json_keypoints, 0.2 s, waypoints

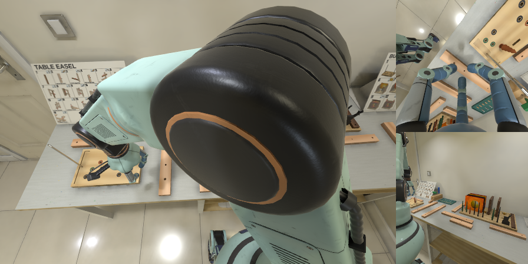R 239 434 191, 0 1 -100, 95 30 1, 24, tips 0 -20 146, 18 10 147, -17 10 147. Base. Camera 41 213 742, 54 3 -84, 5 -100 0
{"arm": {"points": [238.2, 432.6, 311.4, 217.7, 427.0, 191.3, 259.9, 440.2, 191.6], "thumb": [0.0, -19.8, 146.5], "index": [17.6, 10.3, 146.9], "middle": [-17.3, 10.3, 147.0]}, "base": [0.0, 0.0, 0.000]}

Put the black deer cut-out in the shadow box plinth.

{"arm": {"points": [239.8, 384.4, 318.4, 218.6, 378.2, 198.4, 261.4, 390.8, 198.5], "index": [17.7, 10.4, 146.8], "middle": [-17.1, 10.3, 147.1]}, "base": [0.0, -0.1, 0.000]}
